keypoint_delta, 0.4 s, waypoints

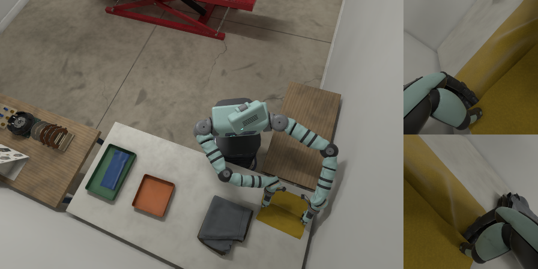R 257 1568 119, 0 100 0, -40 0 -92, 4, tips 13 33 103, 17 49 104, 3 50 104. L 474 1568 25, 0 100 0, 40 0 92, 5, tips 14 -32 102, 18 -48 104, 3 -51 104. Base. Camera 1580, -9 93 36, 99 10 0

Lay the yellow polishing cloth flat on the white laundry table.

R500504500497500496500500505t504523489i499483493m501491497 L501504499498500497501500506t503478490i499514494m501508497 B500500500
